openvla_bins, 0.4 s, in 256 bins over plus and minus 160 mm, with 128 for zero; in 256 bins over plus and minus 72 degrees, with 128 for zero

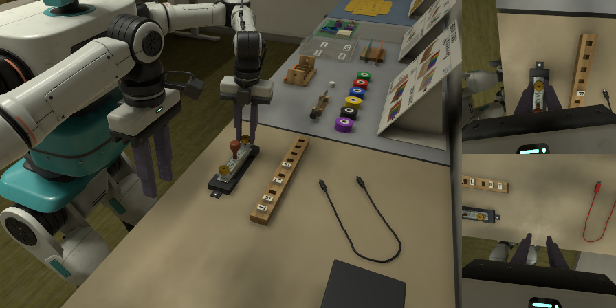R -131 50 670, 1 82 58, -42 52 -74, 39. L 40 -46 1027, 0 82 57, 97 14 -20, 26. Base. Camera 613, 0 -82 -57

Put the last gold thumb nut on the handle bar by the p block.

128 128 128 128 128 128 78 128 130 130 128 128 128 42 128 128 128
